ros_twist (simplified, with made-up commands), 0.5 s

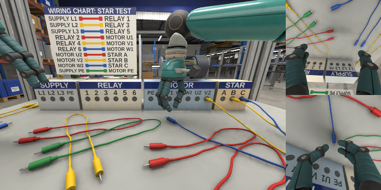R 528 -97 61, 2 0 -100, -51 86 -1, 23, tips 0 -20 146, 12 19 147, -12 19 147. L 428 309 159, 20 0 -98, -1 100 -1, 126, tips 0 75 145, 12 -74 147, -12 -74 147. Base. Head 0 15. Camera 199 0 183, 97 0 -26, 0 -100 0

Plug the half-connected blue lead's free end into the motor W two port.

right_twist: {linear: {x: -0.012, y: -0.004, z: -0.051}, angular: {x: -0.01, y: 0.01, z: 0.03}}
right_gripper: {position: 0.023}
right_thumb: {thumb_x: 0.000, thumb_y: 0.000, thumb_z: 0.000}
right_index: {index_x: 0.000, index_y: 0.000, index_z: 0.000}
right_middle: {middle_x: 0.000, middle_y: 0.000, middle_z: 0.000}
left_twist: {linear: {x: 0.000, y: 0.000, z: 0.000}, angular: {x: 0.00, y: 0.00, z: 0.00}}
left_gripper: {position: 0.126}
left_thumb: {thumb_x: 0.000, thumb_y: 0.000, thumb_z: 0.000}
left_index: {index_x: 0.000, index_y: 0.000, index_z: 0.000}
left_middle: {middle_x: 0.000, middle_y: 0.000, middle_z: 0.000}
cmd_vel: {linear: {x: 0.000, y: 0.000}, angular: {z: 0.000}}
head: {pan: 0.00, tilt: 0.00}
